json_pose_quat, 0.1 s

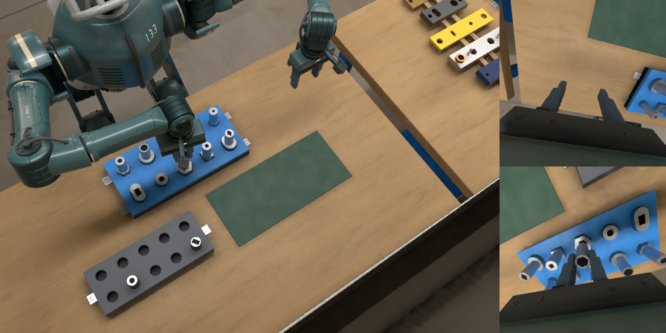R 375 -4 112, 0 0 -100, -17 -99 0, 24. L 360 379 157, 0 0 -100, 1 -100 0, 60. Base. Camera 882 -210 1253, -31 27 -91, 53 84 6
{"right": {"position": [0.375, -0.004, 0.112], "rotation": [0.000, 0.996, -0.085, 0.002], "gripper": 0.024}, "left": {"position": [0.360, 0.379, 0.157], "rotation": [0.002, 1.000, 0.007, -0.002], "gripper": 0.060}, "base": [0.000, 0.000, 0.000]}

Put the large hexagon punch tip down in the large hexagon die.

{"right": {"position": [0.375, -0.004, 0.106], "rotation": [-0.001, 0.996, -0.085, 0.002], "gripper": 0.001}}
